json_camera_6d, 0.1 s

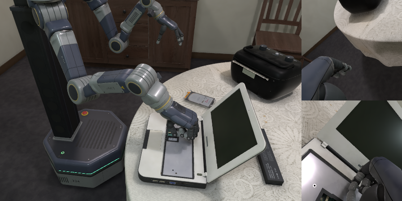R 104 117 722, 8 86 50, 99 1 -16, 0, tips 18 39 107, 19 51 108, 6 43 74, -10 40 66, -21 39 60. L 96 -302 1211, 0 80 60, -99 -8 10, 96, tips 15 12 123, 21 -106 124, 4 -106 125, -13 -107 122, -28 -104 102. Camera 555, 0 -80 -59
{"right": {"position": [0.104, 0.117, 0.722], "rotation": [0.143, -0.504, 0.852, 0.987, 0.007, -0.162], "gripper": 0.000, "thumb": [0.018, 0.039, 0.107], "index": [0.019, 0.051, 0.108], "middle": [0.006, 0.043, 0.074], "ring": [-0.010, 0.040, 0.066], "little": [-0.021, 0.039, 0.060]}, "left": {"position": [0.096, -0.302, 1.211], "rotation": [-0.129, 0.590, -0.797, -0.992, -0.079, 0.103], "gripper": 0.096, "thumb": [0.015, 0.012, 0.123], "index": [0.021, -0.106, 0.124], "middle": [0.004, -0.106, 0.125], "ring": [-0.013, -0.107, 0.122], "little": [-0.028, -0.104, 0.102]}}

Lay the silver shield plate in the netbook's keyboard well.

{"right": {"position": [0.102, 0.107, 0.711], "rotation": [0.142, -0.518, 0.844, 0.988, 0.021, -0.154], "gripper": 0.000, "thumb": [0.018, 0.044, 0.105], "index": [0.020, 0.048, 0.107], "middle": [0.006, 0.044, 0.075], "ring": [-0.010, 0.040, 0.066], "little": [-0.021, 0.039, 0.060]}, "left": {"position": [0.096, -0.302, 1.211], "rotation": [-0.129, 0.589, -0.797, -0.992, -0.077, 0.103], "gripper": 0.096, "thumb": [0.015, 0.012, 0.123], "index": [0.021, -0.106, 0.124], "middle": [0.004, -0.106, 0.125], "ring": [-0.013, -0.107, 0.122], "little": [-0.028, -0.104, 0.102]}}
